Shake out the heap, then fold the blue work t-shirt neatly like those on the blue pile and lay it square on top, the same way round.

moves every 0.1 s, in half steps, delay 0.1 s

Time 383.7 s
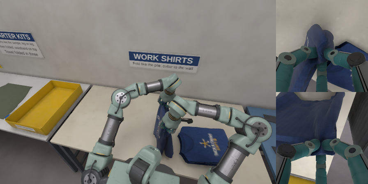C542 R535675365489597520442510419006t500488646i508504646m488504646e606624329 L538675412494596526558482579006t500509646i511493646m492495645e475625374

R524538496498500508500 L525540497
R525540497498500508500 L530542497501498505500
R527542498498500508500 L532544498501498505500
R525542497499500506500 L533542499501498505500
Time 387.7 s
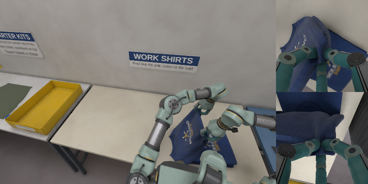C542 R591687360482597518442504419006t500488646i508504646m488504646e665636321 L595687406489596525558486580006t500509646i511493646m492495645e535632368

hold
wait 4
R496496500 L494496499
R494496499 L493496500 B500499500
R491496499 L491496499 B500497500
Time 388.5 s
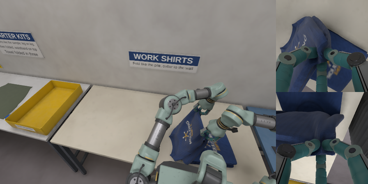C542 R590687360482597518442504419006t500488646i508504646m488504646e665636322 L595687406489596525558486580006t500509646i511493646m492495645e534632369

R490496501 L490496501 B500496500
R488498500 L488496500 B500496500
R486498501 L486496501 B500495500
R481496500 L480496502 B500494500
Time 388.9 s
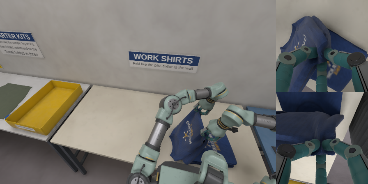C542 R591687360482597518442504419006t500488646i508504646m488504646e665635322 L595687406489596525558486580006t500509646i511493646m492495645e535632369

R480496502 L479496504 B500494500
R479496504 L479496504 B500493500
R476496504 L476496504 B500492500
R475496503 L474496505 B500491500
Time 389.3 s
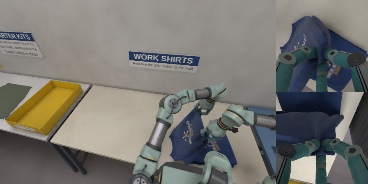C542 R591687360482597518442504419006t500488646i508504646m488504646e666635323 L595687406489596525558486580006t500509646i511493646m492495645e535632369

R475498503 L474496505 B500490500
R472498504 L469496505 B500489500
R469498505 L468496506 B500489500
R466496505 L466496505 B500488500
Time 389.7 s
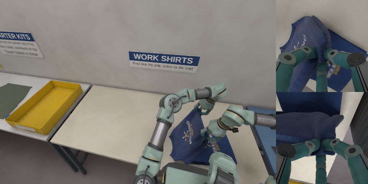C542 R591687360482597518442504419006t500488646i508504646m488504646e667634325 L596687406489596525558486580006t500509646i511493646m492495645e535631369

R464496506 L463496508 B500487500
R463496508 L463496508 B500487500
R463498508 L463496508 B500487500
R461498507 L461496507 B500486500
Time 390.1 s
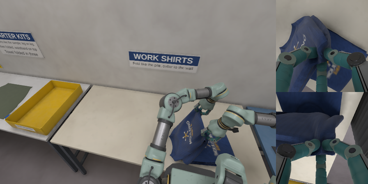C542 R591687360482597518442504419006t500488646i508504646m488504646e668633327 L596687406489596525558486580006t500509646i511493646m492495645e535630370

R458498507 L457496509 B500485500
R458496507 L458496507 B500484500
R457496509 L455496508 B500484500
R455496508 L455498508 B500483500
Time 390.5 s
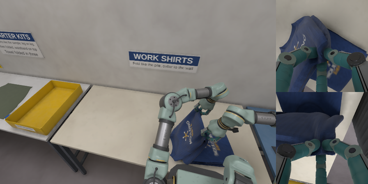C542 R591687360482597518442504419006t500488646i508504646m488504646e669632329 L596687406489596525558486580006t500509646i511493646m492495645e535629369

R455498508 L453496509 B500483500
R453498509 L453496509 B500483501
R453498509 L453496509 B500483500
R451496508 L452496511 B500482500
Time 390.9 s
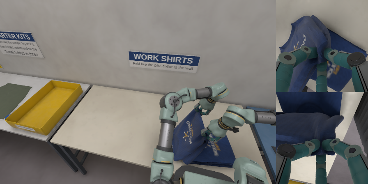C542 R592687360482597518442504419006t500488646i508504646m488504646e670631331 L596687406489596525558486580006t500509646i511493646m492495645e535629369

R451496508 L452496511 B500482500
R453496509 L452496511 B500482500
R450496509 L452496511 B500481500
R450498509 L449496511 B500481500
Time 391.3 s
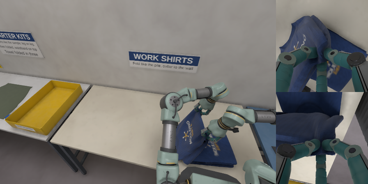C542 R592687360482597518442504419006t500488646i508504646m488504646e670630333 L596687406489596525558486580006t500509646i511493646m492495645e536628368

R450498509 L450496509 B500481500
R450498509 L450496509 B500482500
R450496509 L450496509 B500481500
R450496509 L450498509 B500481500
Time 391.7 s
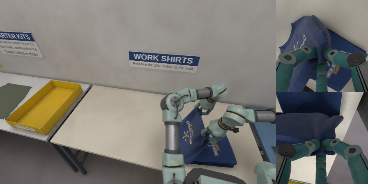C542 R592687360482597518442504419006t500488646i508504646m488504646e671630335 L596687406489596525558486580006t500509646i511493646m492495645e536628367

R450496509 L452498511 B500481500
R453496509 L453496509 B500482500
R453498509 L452496511 B500482500
R451498508 L452496511 B500482500
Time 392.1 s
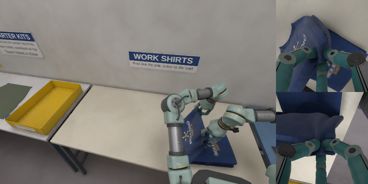C542 R592687360482597518442504419006t500488646i508504646m488504646e671629335 L596687406489596525558486580006t500509646i511493646m492495645e537628365

R451498508 L453496509 B500482501
R453498509 L455496508 B500482501
R455496508 L455496508 B500483500
R456496506 L455496508 B500483500
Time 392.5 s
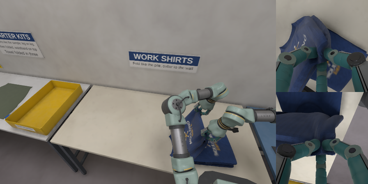C542 R591687360482597518442504419006t500488646i508504646m488504646e671629335 L596687406489596525558486580006t500509646i511493646m492495645e538628362

R458496507 L457496509 B500484500
R456498506 L457496509 B500484500
R460498508 L460496508 B500485500
R461498507 L461496507 B501485500
